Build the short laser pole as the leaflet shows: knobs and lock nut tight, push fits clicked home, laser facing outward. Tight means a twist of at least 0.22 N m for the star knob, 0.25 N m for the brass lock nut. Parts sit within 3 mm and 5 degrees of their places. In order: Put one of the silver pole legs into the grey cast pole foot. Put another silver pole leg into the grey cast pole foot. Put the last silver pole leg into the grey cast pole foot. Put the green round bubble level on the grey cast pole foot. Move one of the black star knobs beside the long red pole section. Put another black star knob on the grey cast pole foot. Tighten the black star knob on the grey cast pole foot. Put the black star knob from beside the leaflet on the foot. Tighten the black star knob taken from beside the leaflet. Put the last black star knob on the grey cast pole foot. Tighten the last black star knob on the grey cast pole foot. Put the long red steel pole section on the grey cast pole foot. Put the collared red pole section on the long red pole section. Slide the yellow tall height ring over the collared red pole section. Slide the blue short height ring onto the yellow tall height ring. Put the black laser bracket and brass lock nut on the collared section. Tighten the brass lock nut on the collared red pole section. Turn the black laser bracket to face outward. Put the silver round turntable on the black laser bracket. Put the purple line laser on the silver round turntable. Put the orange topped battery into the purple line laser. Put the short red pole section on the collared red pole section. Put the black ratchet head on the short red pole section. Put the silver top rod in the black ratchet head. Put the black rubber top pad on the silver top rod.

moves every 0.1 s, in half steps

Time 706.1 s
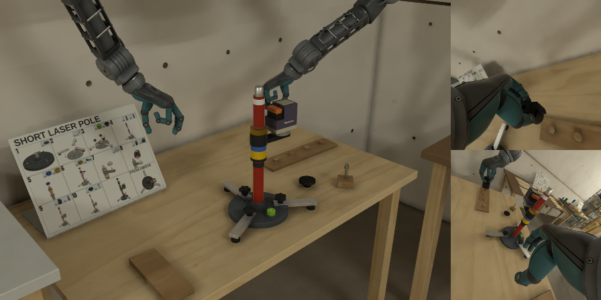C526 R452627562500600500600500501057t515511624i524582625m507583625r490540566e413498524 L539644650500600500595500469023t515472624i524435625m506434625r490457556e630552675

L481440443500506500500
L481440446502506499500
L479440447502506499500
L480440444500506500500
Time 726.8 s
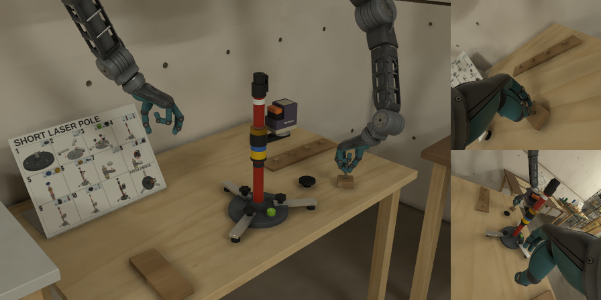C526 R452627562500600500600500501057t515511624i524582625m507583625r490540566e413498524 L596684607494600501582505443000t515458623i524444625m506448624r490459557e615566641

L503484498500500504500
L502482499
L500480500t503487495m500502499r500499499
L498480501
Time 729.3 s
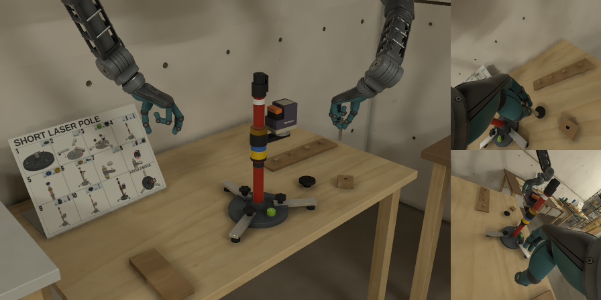C526 R452627562500600500600500501057t515511624i524582625m507583625r490540566e413498524 L586641601493600501580506441000t515458624i524444625m506447624r490457555e635550653

L464426484501502502500
L463424483
L464426480500502500500
L464428480500504500500
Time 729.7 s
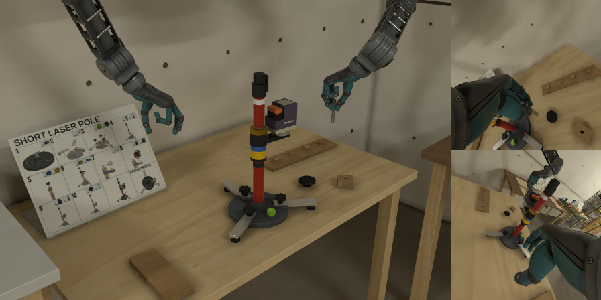C526 R452627562500600500600500501057t515511624i524582625m507583625r490540566e413498524 L578625597493600501580506440000t515458624i524444625m506447624r490457555e637547652

L464428480501504502500
L465428482
L464428480500502500500e505488466
L460428478500504500500
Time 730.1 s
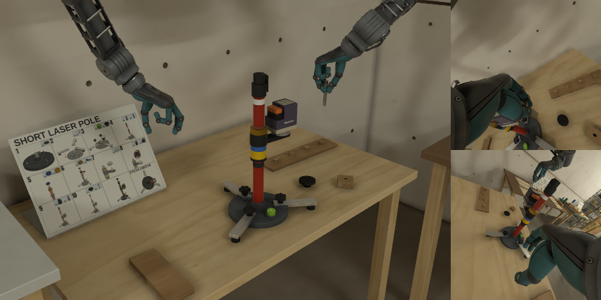C526 R452627562500600500600500501057t515511624i524582625m507583625r490540566e413498524 L570609593493600501578506438000t515458624i524444625m506447624r490457555e638545646

L460428478
L458432479500502500500
L454436479500504500500
L449438478501504502500
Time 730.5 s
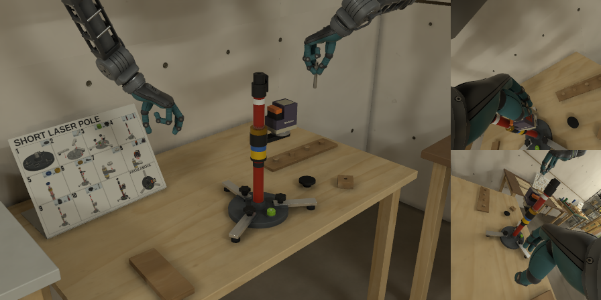C526 R452627562500600500600500501057t515511624i524582625m507583625r490540566e413498524 L561594588493600501576506436000t516458624i524444625m506447624r490457555e637544637

L446440477501504502500
L444442474500504500500
L442446475500504500500
L442446475500504500500
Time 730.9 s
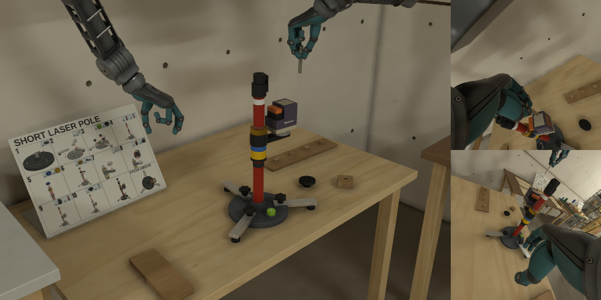C526 R452627562500600500600500501057t515511624i524582625m507583625r490540566e413498524 L549581583493600502574506434000t516458624i524444625m506447624r490457555e632544623

L444448474
L443450469500504500500
L437458466
L432470462499504503500
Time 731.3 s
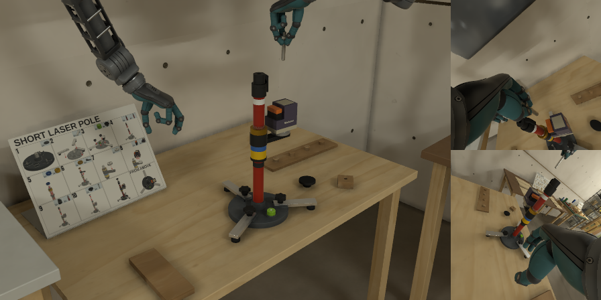C526 R452627562500600500600500501057t515511624i524582625m507583625r490540566e413498524 L536571576494600502573506432000t516458624i524444625m506447624r490457555e623542608

L430490463e444490441
L435508467500502500500
L455522476m500501500
L476528489
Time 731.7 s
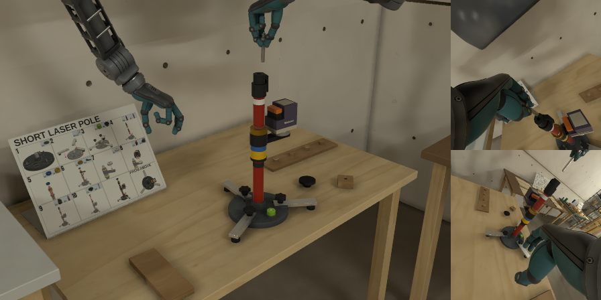C526 R452627562500600500600500501057t515511624i524582625m507583625r490540566e413498524 L522571569493600503571507430000t516458624i524444625m506447624r490457555e612542598

L491520496
hold
L500500500
hold
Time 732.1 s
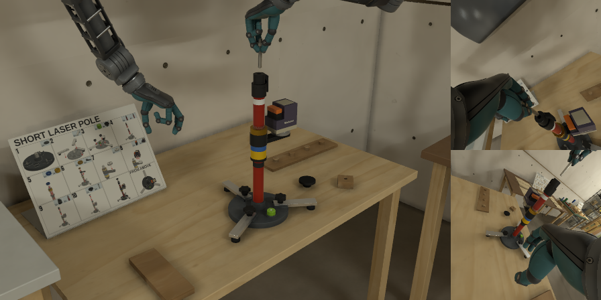C526 R452627562500600500600500501057t515511624i524582625m507583625r490540566e413498524 L521574569493600502571506430000t516458624i524444625m506447624r490457555e611543598

L500500500500502500500
hold
hold
hold
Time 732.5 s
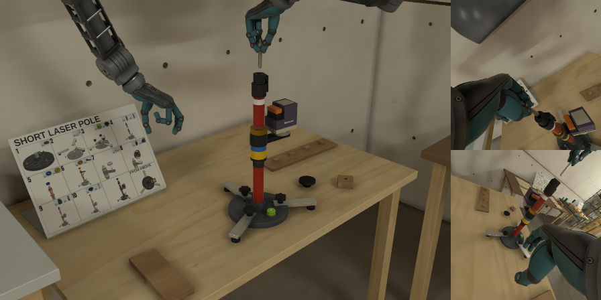C526 R452627562500600500600500501057t515511624i524582625m507583625r490540566e413498524 L521574569493600502571506430000t516458624i524444625m506447624r490457555e611543598

L500504500498500501500
L499508498499500503500
L497510499499500503500
L497510499499500503500
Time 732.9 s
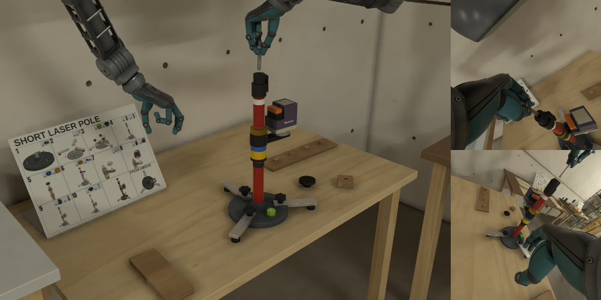C526 R452627562500600500600500501057t515511624i524582625m507583625r490540566e413498524 L521576568491600501571507430000t516458624i524444625m506447624r490457555e611543599

L500510500
L502508499
hold
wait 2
L499500498
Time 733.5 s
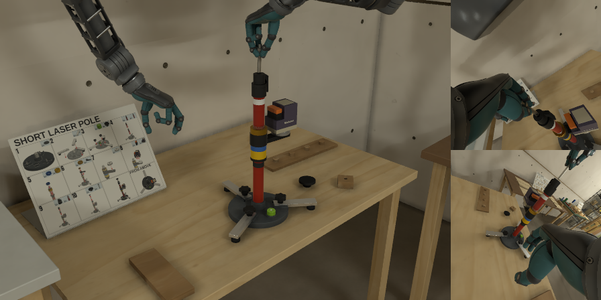C526 R452627562500600500600500501057t515511624i524582625m507583625r490540566e413498524 L521577568491600502571507430000t516458624i524444625m506447624r490457555e611544599

L497502499498500497500
L497504499
hold
L499504498
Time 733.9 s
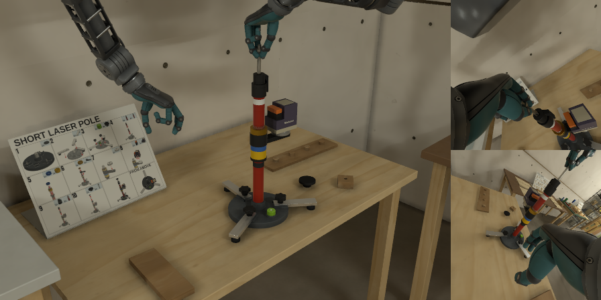C526 R452627562500600500600500501057t515511624i524582625m507583625r490540566e413498524 L521578568493600501571506430000t516458624i524444625m506447624r490457555e610544599

L500504500
L500504500
L500500500t502490496i498511496m500499500
hold
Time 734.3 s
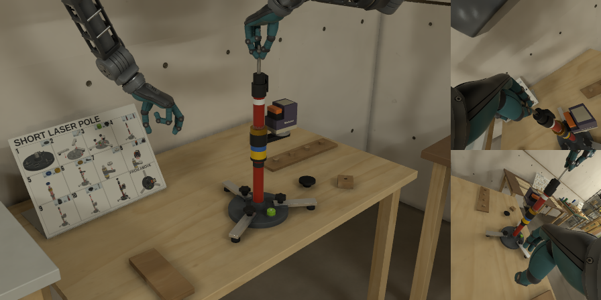C526 R452627562500600500600500501057t515511624i524582625m507583625r490540566e413498524 L521578568492600501571506430000t516458624i524444625m506447624r490457555e610544599

Li497511495
Lt502489496i497512495m500501500
hold
hold
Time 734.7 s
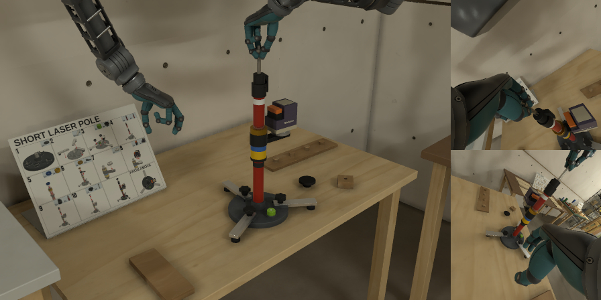C526 R452627562500600500600500501057t515511624i524582625m507583625r490540566e413498524 L520578568493600501571506430000t515458624i525445625m506447625r490457555e610544599

L501500502t502492498i497509497
L500498504i497508497
Lt503491497
L501500502t503490497i497509497
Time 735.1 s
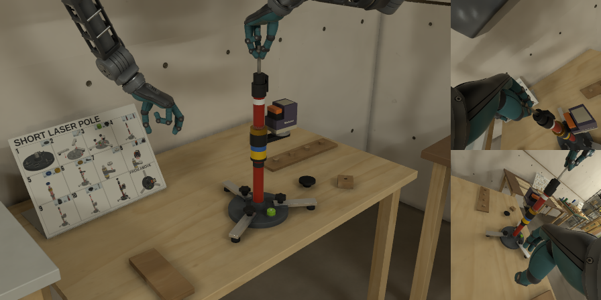C526 R452627562500600500600500501057t515511624i524582625m507583625r490540566e413498524 L521578569492600501571506429000t515458624i524445625m506447625r490457555e610544599

L500504500
L500504500
L500500500t503489496i497511495m500502499
Lt504488496i497512495m500503499
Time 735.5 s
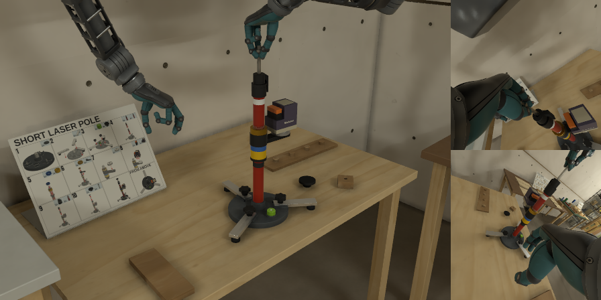C526 R452627562500600500600500501057t515511624i524582625m507583625r490540566e413498524 L521578569492600501571506430000t515458624i524444625m506447625r490457555e610544599

Li498511496
hold
Li497512495
hold
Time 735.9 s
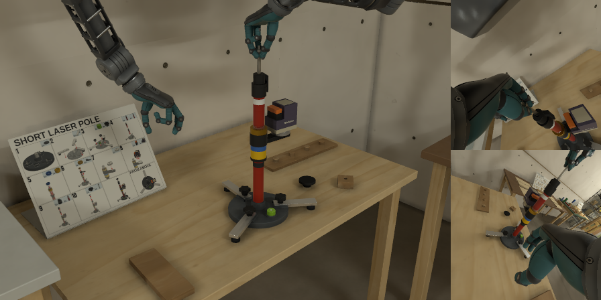C526 R452627562500600500600500501057t515511624i524582625m507583625r490540566e413498524 L521578569492600501571506430000t515458624i524445625m506447625r490457555e610544599

Lt503491496i497510496m501501499
Li498509497
L499500498
Lt502490497i498510496
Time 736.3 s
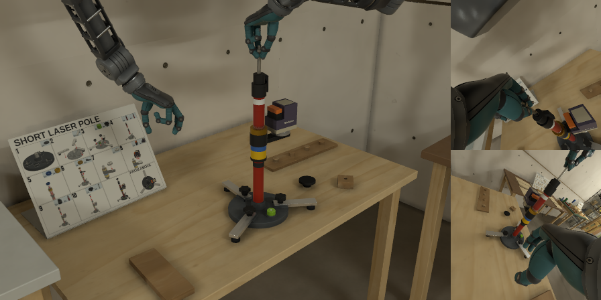C526 R452627562500600500600500501057t515511624i524582625m507583625r490540566e413498524 L521578569493600501571506430000t516459624i524444626m506447624r490457555e610544599

L501498497
hold
L500502500
Lt502489496i497511496m500501500
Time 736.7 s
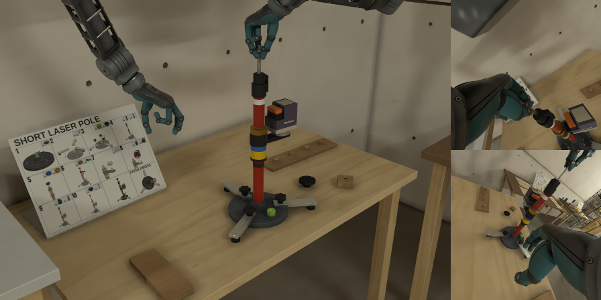C526 R452627562500600500600500501057t515511624i524582625m507583625r490540566e413498524 L521578568493600501571506430000t516458624i524444625m506447624r490457555e610544599

L500502500
L499504498t502488496
L499506498i497512495m500502499
L500506500
